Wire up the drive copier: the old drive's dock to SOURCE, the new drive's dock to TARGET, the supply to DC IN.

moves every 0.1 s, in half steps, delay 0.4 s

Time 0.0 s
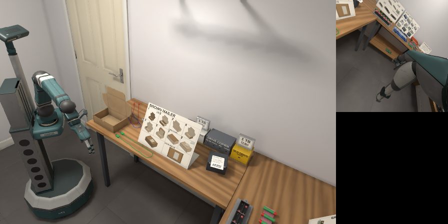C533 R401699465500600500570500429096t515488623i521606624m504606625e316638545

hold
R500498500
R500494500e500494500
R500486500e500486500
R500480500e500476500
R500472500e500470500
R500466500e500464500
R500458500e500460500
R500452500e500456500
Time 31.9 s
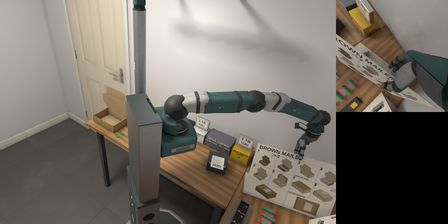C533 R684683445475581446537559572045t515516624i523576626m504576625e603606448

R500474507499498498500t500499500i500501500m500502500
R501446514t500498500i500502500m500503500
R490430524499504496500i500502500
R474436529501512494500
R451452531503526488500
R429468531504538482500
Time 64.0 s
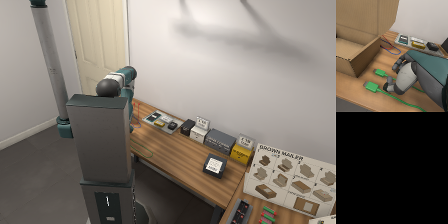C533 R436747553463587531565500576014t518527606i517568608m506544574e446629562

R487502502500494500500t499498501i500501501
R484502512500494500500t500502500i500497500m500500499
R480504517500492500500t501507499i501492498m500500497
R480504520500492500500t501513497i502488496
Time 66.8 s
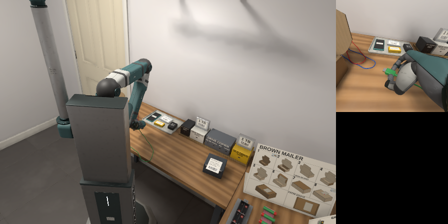C533 R463733553475587542586501550005t517533606i518561607m506545562e471614556

R613482482499530498500
R613482482499526498500
R615482481499524498500
R615482481499524498500
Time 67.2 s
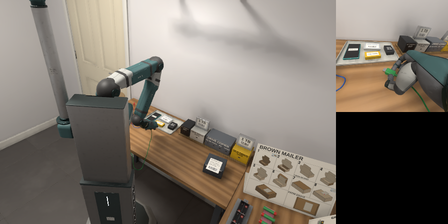C533 R486729550486588546596501528005t518533606i518561607m506545563e489605544

R615482481500522500500
R615482481499520498500
R609482480497518500500
R583486485498512501500
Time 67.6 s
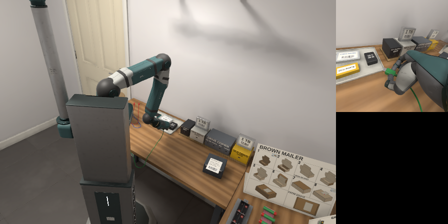C533 R510726547495588547600500510005t518533606i518561607m506545563e500596531

R552490490500508500500
R524496492t500508497i502491495
Rt500504498i501494496
Rt500503499i501495497
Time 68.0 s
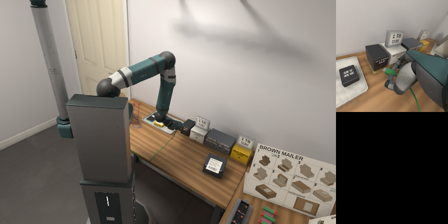C533 R532722544501588547600500496005t518533606i518561607m506545563e505590520

hold
B500500499
R500500500500500500500 B504500492
B510500478
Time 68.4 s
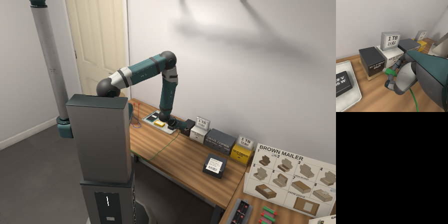C533 R537722543503588547600500494005t518533606i518561607m506545563e506589517

R503500500 B517499460
B522499445
R502500499 B527498434
B531498427
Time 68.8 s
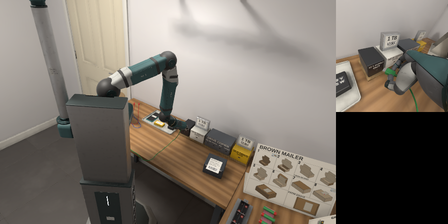C533 R537721542503588547600500492005t518533606i518561607m506545563e506589517

B532498424
B532498425
B529498429
B526498439
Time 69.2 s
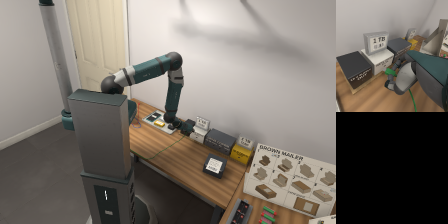C533 R548722536510588546598500479005t518533606i518561607m506545563e514589515

B520499453
B514499469
B506499486
R498498501
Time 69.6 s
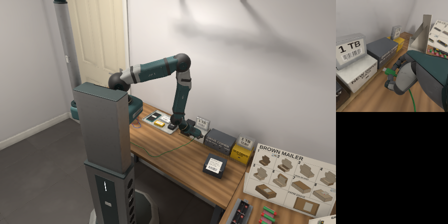C533 R563722522520588543591500458005t518533606i518561607m506545563e524589510

hold
hold
hold
hold
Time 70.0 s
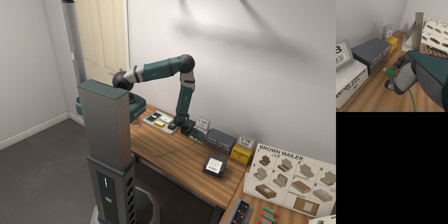C533 R568722517523588541587500451005t518533606i518561607m506545563e529589507

R499500498
hold
hold
hold
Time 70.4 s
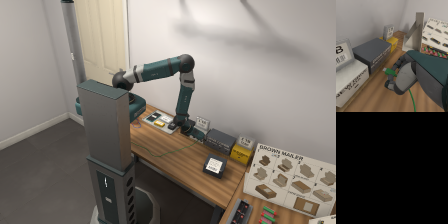C533 R568722518523588541587500451005t518533606i518561607m506545563e529589507

R531516492502502499500 B500500500
R564532483500506497500
R581540479500506497500
R578540478500506497500t499505498i501494497
R567548484t499506497i501493496
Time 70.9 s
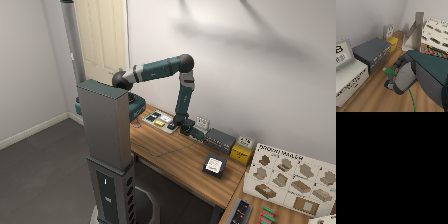C533 R568722518523588541587500451005t518533606i518561607m506545563e529589507

R556558492502502499500t500508497i502492495
R534554500t501509496i502491494
R518540504t501510496i502490494
R505522504t501511495i502489494
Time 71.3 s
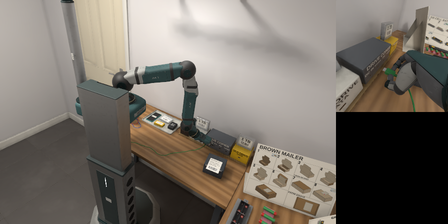C533 R580728515525588541586499448005t518533606i518561607m506545563e531597505

Rt500507497i501492496
R500502500499500498500t500504498i501495497
Rt500504499
hold
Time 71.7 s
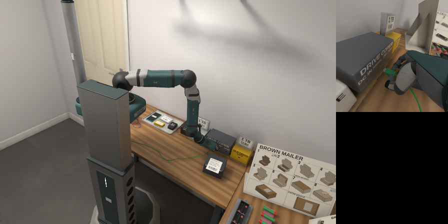C533 R590739514526587541585499447005t517533606i518561606m506545563e533609505

hold
hold
R507502507502500503500
R513504515504500505500
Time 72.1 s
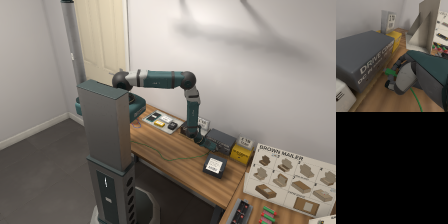C533 R591741514527587541585499447005t517533606i518561607m506545563e533610505

R514504517
R511502512
R506500508
R504498505
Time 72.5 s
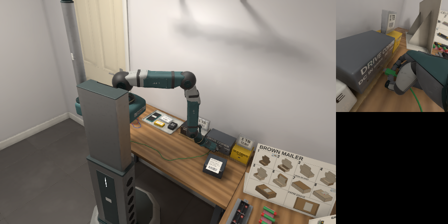C533 R591741515526587542585500447005t517533606i518561606m506545563e533610505

R504500505500500500500
R504500505
R504500505
R504500505500500500500
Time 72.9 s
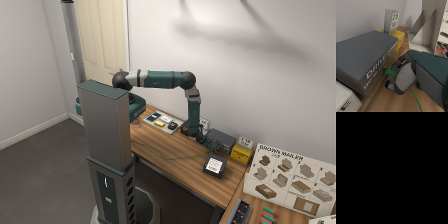C533 R593741518525587543585501448005t517533606i518561606m506545563e533611507

Rt501506498i501494497
R502500503t501507497i501493496
Rt502509496i502492496
Rt502510495i502491495
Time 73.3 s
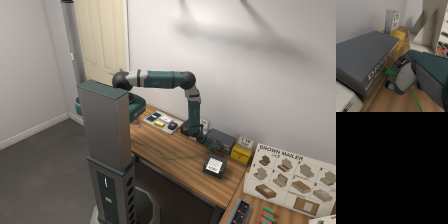C533 R594741518525587543585502448005t516532606i518561606m506545563e533611507

Rt502511495i502490495
Rt502512495i501489494
Ri502488494
R501500502498498501500t503514493i503487493
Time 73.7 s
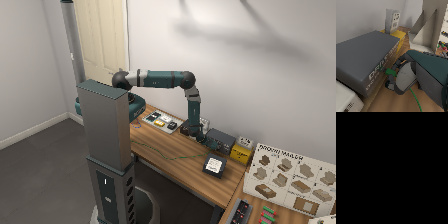C533 R594741519525587543585502448005t516533606i519561606m506545563e533612507

R501498502497498507500t503515492i503486492
R501496504497496510500t503516492i502485491
R500496507
R503498510t503515493
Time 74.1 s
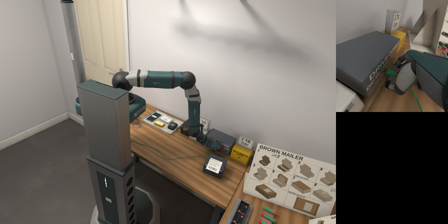C533 R594741519525587543585502448005t516533606i519561606m506545563e533611507

R507500510t504514493i503486492
R510500510500498500500t503516492i503485491
R511500515
R511500515t504516492
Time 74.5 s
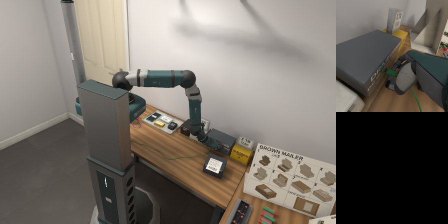C533 R594741519520588543586505449005t516533606i518561607m506545563e533610508

R509502513
R509500513500498500500
R507500510
R505500506
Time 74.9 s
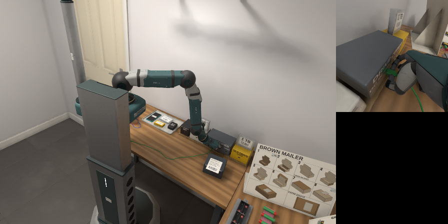C533 R595741520520588543586505450004t515534606i522561607m506545563e533610508

R504500505t505515492i499486493
hold
hold
R502502503498498501500
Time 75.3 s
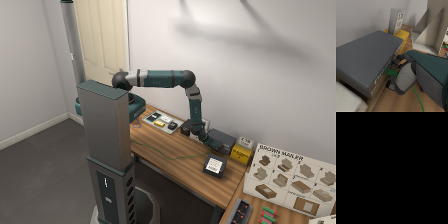C533 R595741521520588543586506449004t514534606i522561607m506545563e533610509

hold
hold
Rt503512493i501488494
Rt501504498i500496498
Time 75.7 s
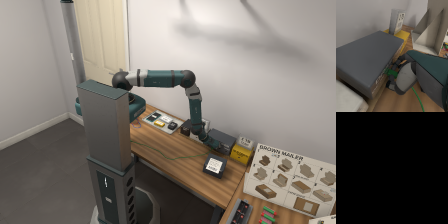C533 R595741521520588543586505450004t515534606i519561607m506545563e533610509

R501502502t500499500i500501500
Rt500497500i500503500
Rt500496501i500504500
hold
Rm500500502
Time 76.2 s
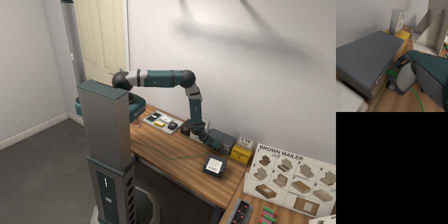C533 R595741521519588543587505450005t514533606i518561607m506545563e533610509

Rt502499500i500501501m500499506
hold
R499500498t502499499m500500506
R496498495i499500500m500500506
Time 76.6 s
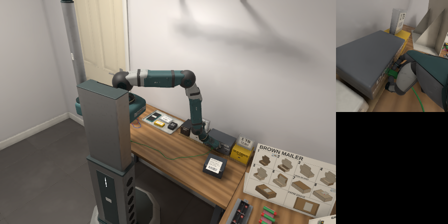C533 R596741522519588543587505450010t514530607i518564607m506545563e533610509

R496486495
R498472494500502500500t501500500
R493462487m500500501
R486460481500504500500
